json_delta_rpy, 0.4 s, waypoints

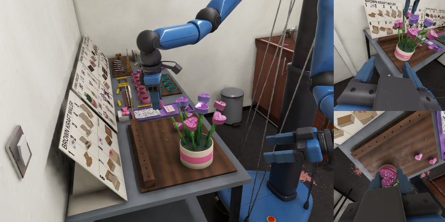R 653 45 251, -6 -3 -100, -44 -90 6, 42. L 438 391 205, 66 -66 -36, -71 -71 0, 73. Base. Camera 899 829 660, -30 -83 -48, -93 37 -6

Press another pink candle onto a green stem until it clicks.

{"right": {"position": {"x": -8.4, "y": 50.0, "z": 10.4}, "rotation": {"roll": 2.0, "pitch": -1.1, "yaw": 13.8}, "grip": 0.34}, "left": {"position": {"x": 0.2, "y": 0.2, "z": 0.0}}, "base": {"forward": -0.1, "left": 0.0, "turn_left": 0.0}}
